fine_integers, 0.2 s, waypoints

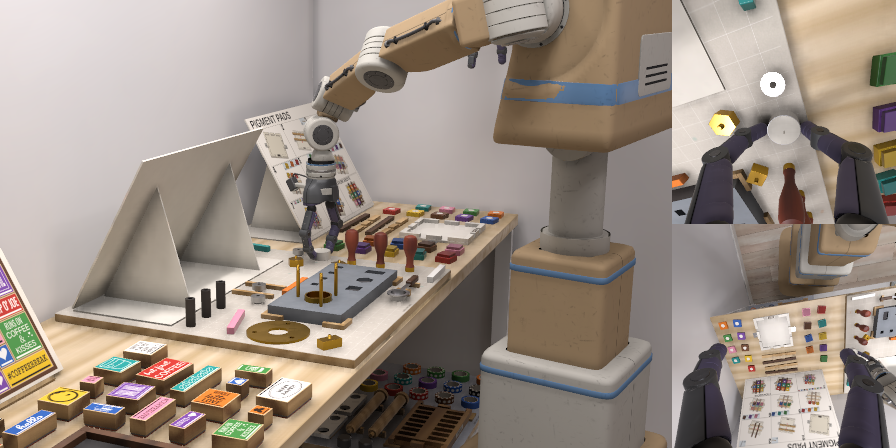R 287 -197 401, 0 0 -100, 0 100 0, 126, tips 0 -74 146, 0 74 147. L 475 142 35, 0 0 -100, -6 -100 0, 36, tips 0 27 146, 0 -26 146. Base. Camera -598 1701 540, 54 -81 -23, -83 -56 1
28668,-19658,40084,-25,-31394,-20,12610,0,-7440,14611,0,7365,14673,47498,14157,3470,31397,-940,-52,3598,0,2661,14588,0,-2597,14647,0,0,0

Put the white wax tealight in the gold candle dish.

28665,-19677,40083,-25,-31397,1,12610,0,-7436,14613,0,7360,14675,47489,14151,3467,31399,-938,-51,1987,0,2110,14504,0,-1764,14467,0,-17,-1
